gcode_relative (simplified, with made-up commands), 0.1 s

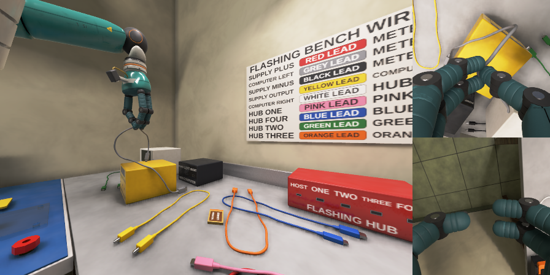R 328 -538 182, 0 0 -100, 9 100 0, 20, tips 0 -19 129, 12 18 130, -12 18 130. L 301 502 226, 5 3 -100, -43 90 1, 0, tips 0 7 146, 12 -4 147, -12 -3 147. Base. Head 46 0. Camera 162 65 187, 70 72 0, 72 -70 0

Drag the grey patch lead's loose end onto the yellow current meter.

T1 G91 G1 X0.0 Y0.0 Z0.0 A0.0 B0.0 C0.0 S20.2
T2 G91 G1 X-1.2 Y-6.1 Z-10.1 A-0.3 B0.4 C2.7 S0.0
